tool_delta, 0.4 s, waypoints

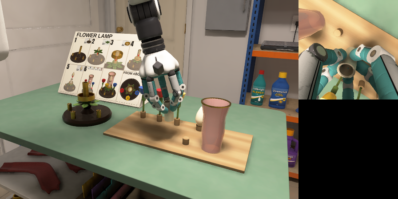R 54 230 615, 26 96 -8, -55 22 80, 20, tips 0 -18 146, 16 -5 147, 11 15 146, -11 15 146, -17 -5 146. Base. Camera 338, 0 33 95, 100 -1 0

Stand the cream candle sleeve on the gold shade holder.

R543623423499503497485t500514492i478507486m486483486r513483487l521505487 B500500500
